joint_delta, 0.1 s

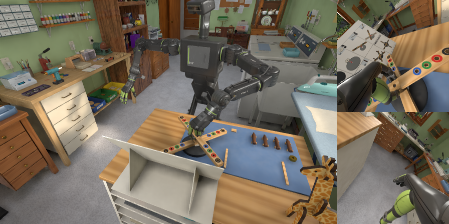R joints 63 91 -92 117 -135 34 -130, 396 -415 862, 0 0 -100, 100 0 0, 96, tips 15 -12 123, 21 106 124, 4 106 125, -13 107 122, -28 104 102. L joints 83 49 -92 83 86 -45 1, 590 228 931, 0 0 -100, -83 55 0, 24, tips 14 -23 124, 24 -63 125, 6 -63 125, -10 -43 56, -22 -42 51. Torso joints 441. Base. Camera 1193 465 1503, -69 -46 -56, -54 84 -3

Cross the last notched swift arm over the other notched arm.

Rt500500500 L499501497506485505516485t504477494i498511496m499511495r500500500l501501501 B500500500
